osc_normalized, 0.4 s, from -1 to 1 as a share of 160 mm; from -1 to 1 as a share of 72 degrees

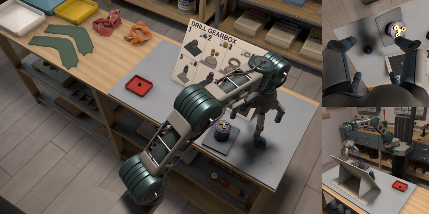R 671 -162 176, -1 0 -100, 88 47 -1, 137, tips 0 -78 158, 78 0 158, 0 78 158, -79 0 158. Camera 13 -276 1063, 46 39 -80, 59 -81 -6

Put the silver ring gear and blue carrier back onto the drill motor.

[0.077, -0.256, -0.440, 0.000, -0.001, 0.254, -0.30, 0.000, 0.115, 0.001, -0.103, 0.000, -0.002, 0.000, -0.104, -0.002, 0.095, 0.000, -0.002]
